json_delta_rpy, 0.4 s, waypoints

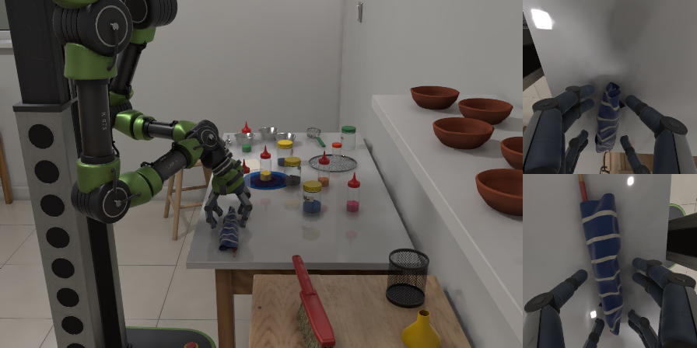R 310 13 36, -2 -14 -99, -100 -4 3, 63, tips 0 -41 146, 12 39 147, -12 39 147. L 302 115 25, 4 -22 -97, 100 9 2, 43, tips 0 31 146, 12 -29 147, -12 -30 147. Base. Camera 507 -1347 728, -7 93 -37, 100 7 -1

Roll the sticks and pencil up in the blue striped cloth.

{"right": {"position": {"x": -0.3, "y": -0.8, "z": 9.8}, "rotation": {"roll": 1.6, "pitch": 1.3, "yaw": 0.0}, "thumb": {"thumb_x": 0.0, "thumb_y": -0.3, "thumb_z": 0.0}, "index": {"index_x": 0.0, "index_y": 0.4, "index_z": 0.0}, "middle": {"middle_x": 0.0, "middle_y": -0.3, "middle_z": 0.1}}, "left": {"position": {"x": 0.2, "y": 0.5, "z": 11.5}, "rotation": {"roll": 2.2, "pitch": 0.2, "yaw": -0.5}, "grip": 0.41, "thumb": {"thumb_x": 0.0, "thumb_y": 4.0, "thumb_z": 0.0}, "index": {"index_x": 0.0, "index_y": -4.0, "index_z": 0.0}, "middle": {"middle_x": 0.0, "middle_y": -4.0, "middle_z": 0.0}}, "base": {"forward": 0.0, "left": -0.1, "turn_left": 0.0}}
